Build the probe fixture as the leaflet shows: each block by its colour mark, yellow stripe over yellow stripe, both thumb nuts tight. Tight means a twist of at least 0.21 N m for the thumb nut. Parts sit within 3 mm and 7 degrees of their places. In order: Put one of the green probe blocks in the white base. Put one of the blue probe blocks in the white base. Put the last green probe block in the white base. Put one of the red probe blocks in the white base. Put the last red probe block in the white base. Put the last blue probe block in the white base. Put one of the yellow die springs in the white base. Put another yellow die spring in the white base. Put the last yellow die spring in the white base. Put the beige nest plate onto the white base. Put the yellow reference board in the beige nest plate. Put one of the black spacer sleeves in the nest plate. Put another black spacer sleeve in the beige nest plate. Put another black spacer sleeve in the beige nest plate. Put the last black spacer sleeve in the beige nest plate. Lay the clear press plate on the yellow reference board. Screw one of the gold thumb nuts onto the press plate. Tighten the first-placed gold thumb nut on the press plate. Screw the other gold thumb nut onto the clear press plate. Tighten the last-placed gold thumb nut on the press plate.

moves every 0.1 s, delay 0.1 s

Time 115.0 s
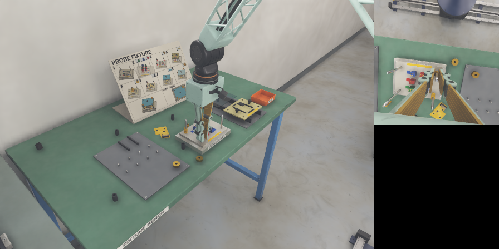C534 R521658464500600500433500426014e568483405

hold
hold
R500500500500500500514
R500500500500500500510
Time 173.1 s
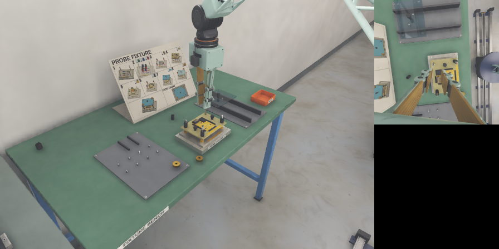C534 R521640499501600499554499416030e573491416

R455521524501510501500
R456521524502509502500
R459520523502509502500
R464518520502509502500
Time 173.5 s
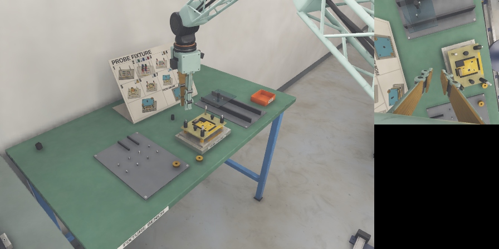C534 R502648509502600498541498409030e561510424

R473517515502507502500
R483516510502504502500
R491513505
R496512503
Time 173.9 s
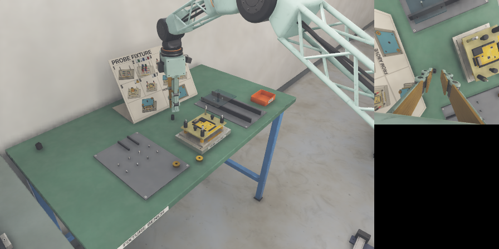C534 R490655515501600499531498405030e554526428

R498507501
hold
hold
hold
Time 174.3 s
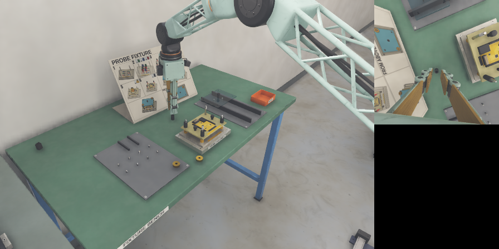C534 R488658516500600500531499405030e553527429

R500508500
R500514500
R500517500
R500514500
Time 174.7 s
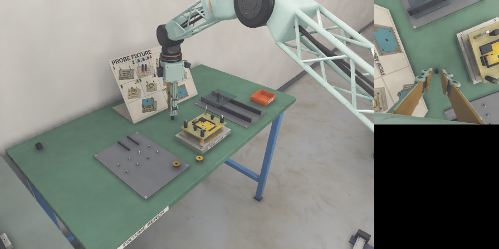C534 R488661516500600500531500405030e553528429

R500511500
R500508500501500500480
R500504500
hold
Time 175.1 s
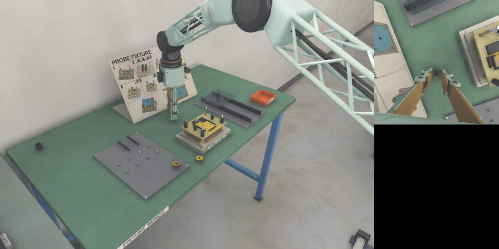C534 R489666516500600500531500405029e552531430

R500501500
hold
hold
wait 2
R502490499
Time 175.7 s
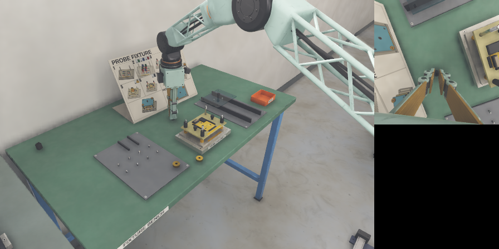C534 R488666516500600501531501405015e552531430

R506478498
R516469495
R526468492
R535469488
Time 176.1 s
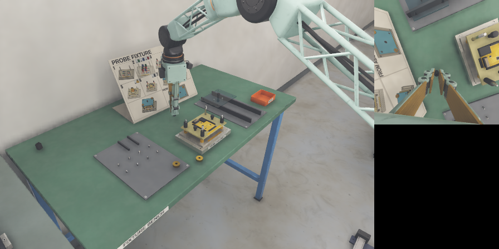C534 R492659515500600502531502405015e555523428

R540470487
R542472487
R540473487
R537475488
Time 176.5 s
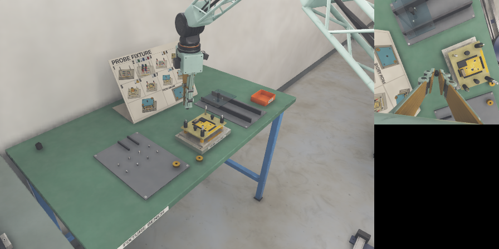C534 R508646510498600502531503405015e566503422

R534478489
R528485491
R522493493
R513502496
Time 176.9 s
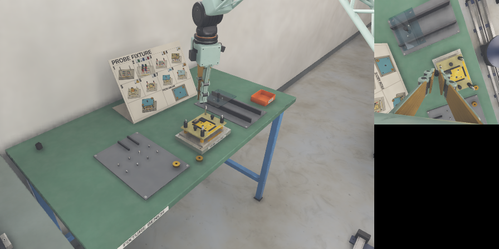C534 R521637505499600502531502405015e576490417

R505507499
R501506500499500499500
hold
hold
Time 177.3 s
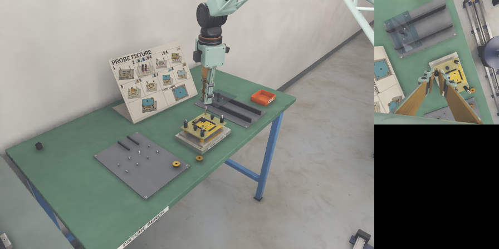C534 R526638504500600500531500405015e577490418

hold
R499504500
R499508499
R499510500
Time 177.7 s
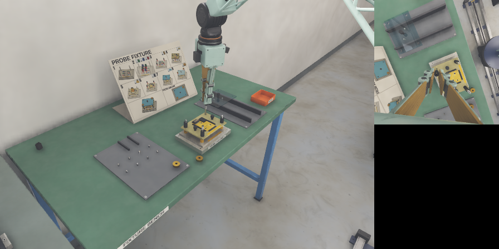C534 R526639504500600500531500405015e577490418

R500510500
R500511500
R500514500
R500516500
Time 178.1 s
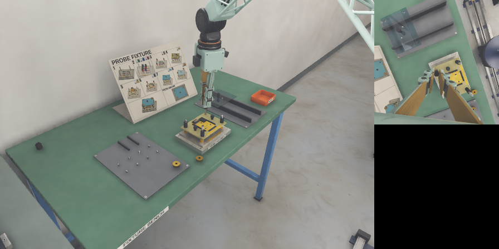C534 R526643504500600500531500405015e576492420

R500517500
R500514500
R500510500
hold
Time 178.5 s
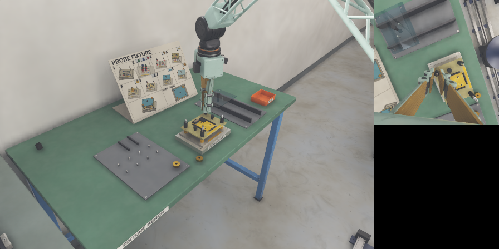C534 R526650504500600500531500405015e575496422

hold
hold
R500500500500500500514
R500500500500500500509
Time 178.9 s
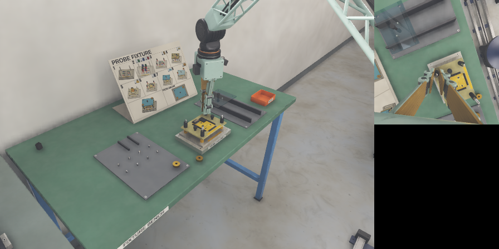C534 R526651504500600500531500405015e575496422

hold
hold
hold
hold
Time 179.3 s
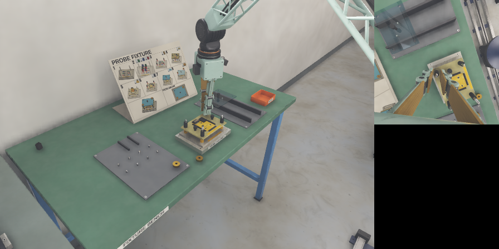C534 R526651503500600500531500405024e575496422

R500498500
R500490500
R501479501
R502469505
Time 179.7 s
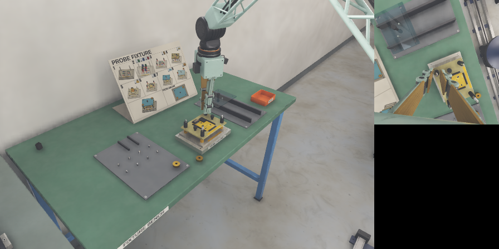C534 R526648504500600500531500405024e575495421

R505467512500500500506
R510480526499502500500
R515497539499503500500
R517510547499503500500
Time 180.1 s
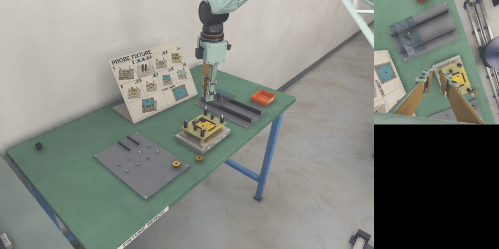C534 R529637511500600501530501404029e578492421

R518510546500503500500
R518510546501503500500
R518511546
R518511546502502500500
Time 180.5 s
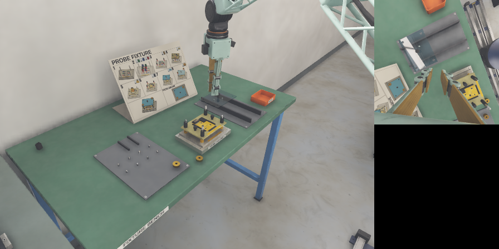C534 R536641531500600498526498403030e582506434

R517511546502503500500
R515512541502503500500
R514512536502503500500
R511515526
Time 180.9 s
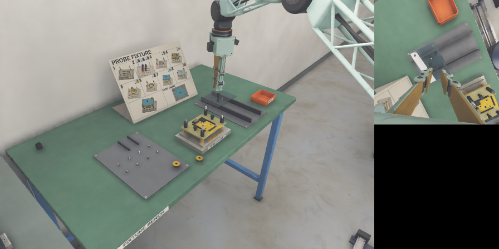C534 R543645550500600498522498402030e585523445

R506518517
R502516508
R501512504
R501506501
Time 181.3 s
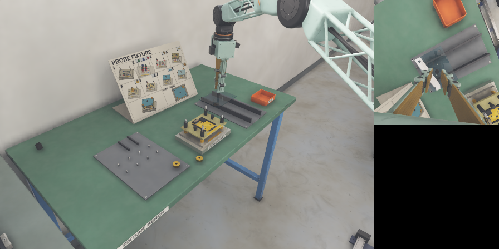C534 R545651556500600499521499402030e587534451

hold
R500500500
hold
R500502500
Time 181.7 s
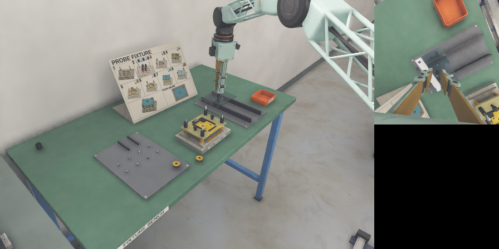C534 R545652556500600500521500402030e587534451

R500509498500500501500
R500517497
R500517498
R499512500500500500470
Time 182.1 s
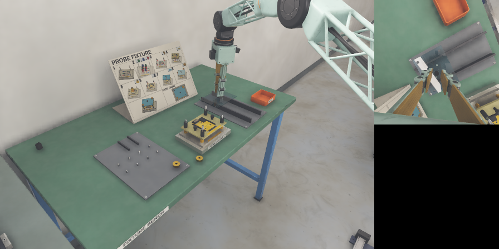C534 R545657555499600500521500402030e587535451

R500506500
R500503500
R500500500
hold
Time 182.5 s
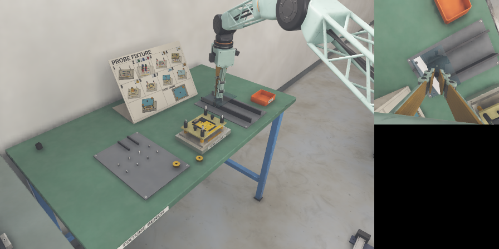C534 R545659555499600500521500402015e586536451

hold
hold
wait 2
R500488499
R499476498
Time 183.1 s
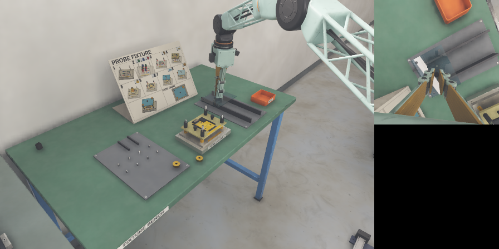C534 R545659555499600500521500402014e586536451

R497462491
R495458483
R491460470
R487469459
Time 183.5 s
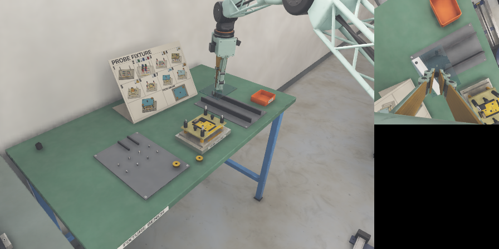C534 R544643550499600501521501402014e587525447

R484481452
R484486449
R483490449
R484490448
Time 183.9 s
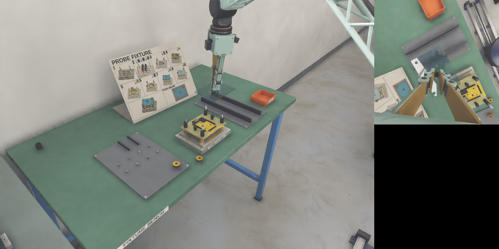C534 R537636529499600502521502402014e584503433

R483490448
R483490449
R483491449498500499500
R484492449
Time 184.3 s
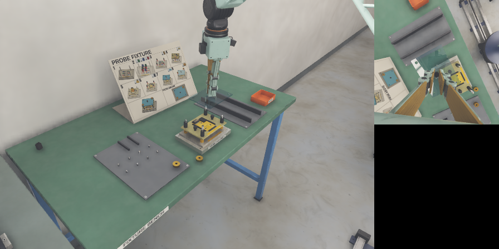C534 R531632507499600502521502402014e581488419

R485495452
R486501458
R490512470
R494520482
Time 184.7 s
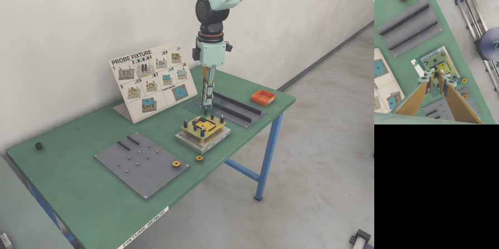C534 R525630489500600502521502402014e578478406

R497519493
R499513498
hold
R500502500
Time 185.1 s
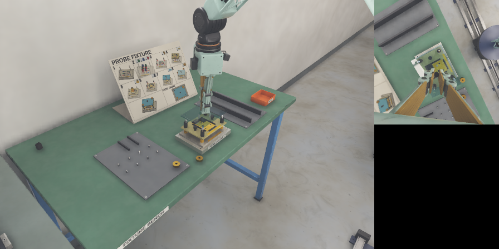C534 R523638484500600500521500402014e575480407

hold
hold
R500503500
R500507500
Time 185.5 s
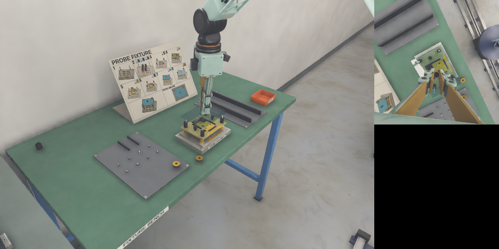C534 R523638484500600500521500402014e575480407

R500509501
R500508500
R500507500500500501500
R500508500
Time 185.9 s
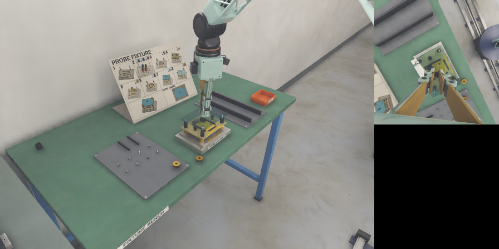C534 R523642484500600500521500402014e575482408

R500508500
R500507500
R500504500
hold
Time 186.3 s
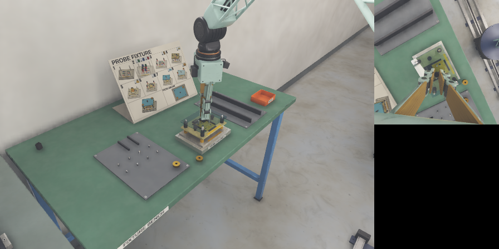C534 R523645484499600500521500402014e574484410

hold
R500502500500500500515
hold
hold
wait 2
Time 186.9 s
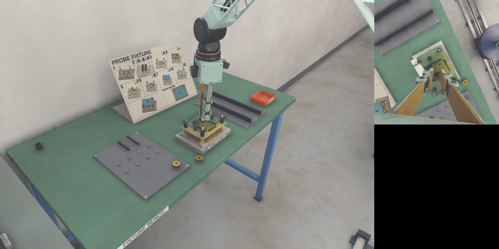C534 R523646484499600500521500402029e574484410

hold
R500494500
R500483500
R499474496
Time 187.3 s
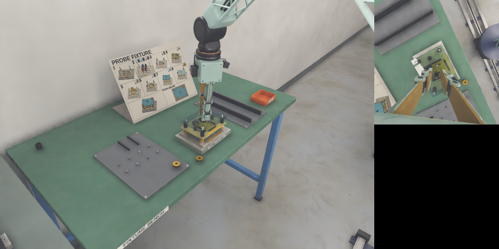C534 R523644484499600500521500402030e574484410

R498471488500499500500
R497478479500493500510
R497492473500485499500
R494505467500479499500
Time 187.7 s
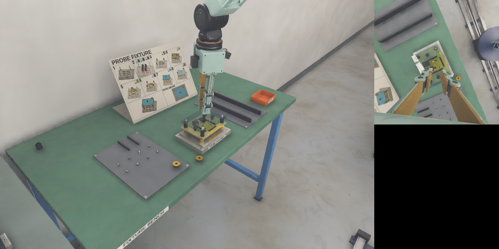C534 R523633478499600501528501404030e577476403

R493511459499477499500
R494511454499477499500
R493512453499477500500
R494513457499478500500
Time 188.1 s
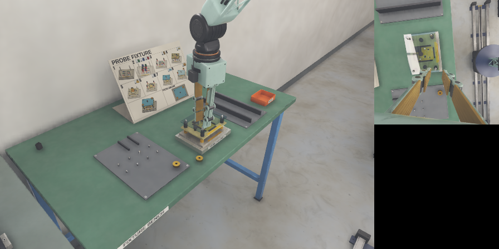C534 R520638460500600501559501419040e574471394

R496513466499480500500
R496519476498486499500
R498528485498494499500
R498531492
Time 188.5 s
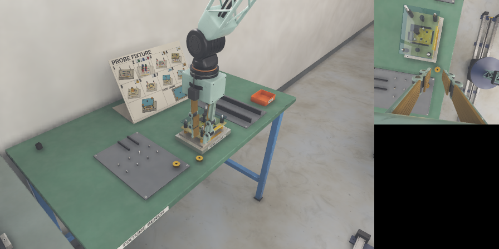C534 R518646446500600501578501437040e570470389

R500528497
R501521499
R500514500
R500507500
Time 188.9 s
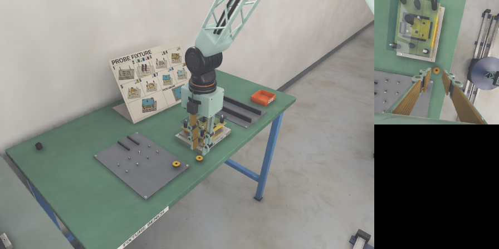C534 R518657445501600500578500437040e565476393

R500503500
hold
hold
hold
R500508500
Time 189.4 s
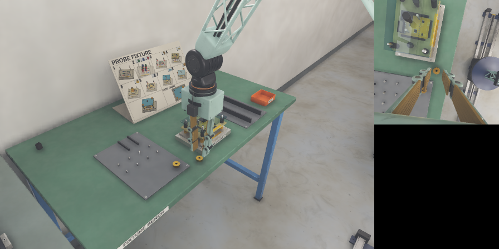C534 R518658445500600500578500437040e564477394

R500517500
R499521501
R500518500
R500513500
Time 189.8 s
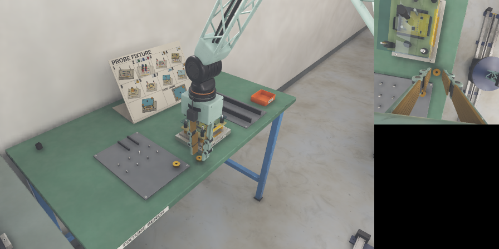C534 R518664445500600500578500437040e562481397

R500509500501500501473
R500505500
hold
hold
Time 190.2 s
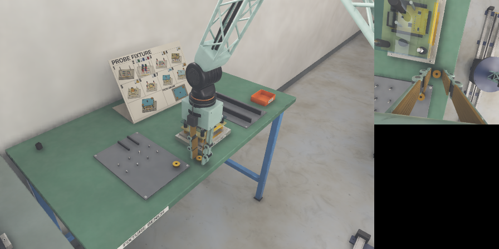C534 R518668445500600501578500437040e560483398

hold
hold
hold
hold
R500489500
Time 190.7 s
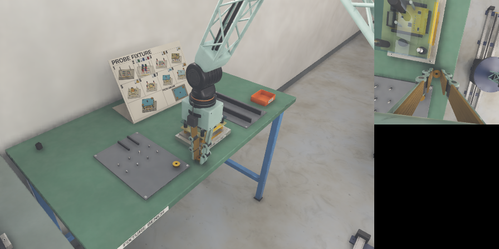C534 R518668445500600501578501437025e560483398

R500476500
R500462501
R500456503
R502454512
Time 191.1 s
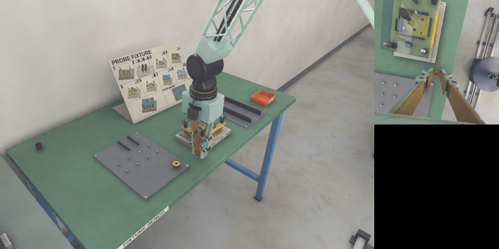C534 R518659445499600501578502437025e564477394

R504457522
R505468531
R506477535
R505488533
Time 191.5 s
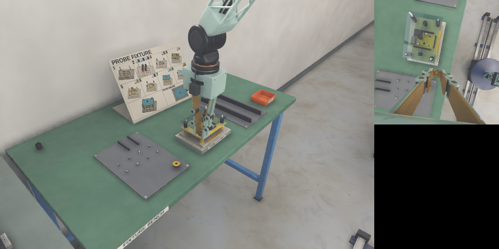C534 R519641453499600501578501437025e572470391

R504497526
R502505515501500500500
R501508506
R501506502
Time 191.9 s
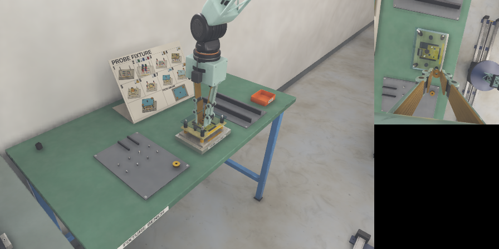C534 R521639464500600499578500437025e574473397

hold
hold
hold
R499503499
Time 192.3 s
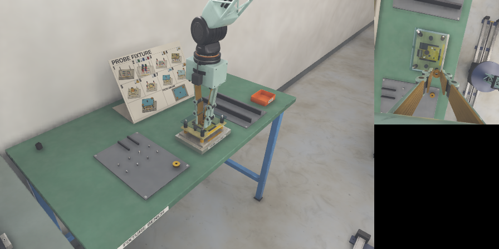C534 R521640465499600500578501437025e574473397

R499506499
R499508500
R500507500
R500506500
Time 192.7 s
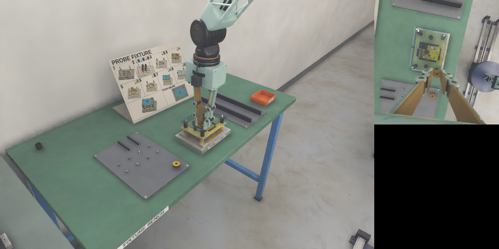C534 R521642464500600500578500437025e573475398

R500505500
R500503500
hold
hold
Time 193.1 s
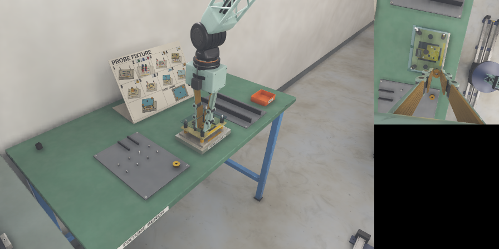C534 R521644464500600500578501437025e572476399

R500500500500517500500
R500500500500534500500
R500500500500540500500
R500500500500540500500
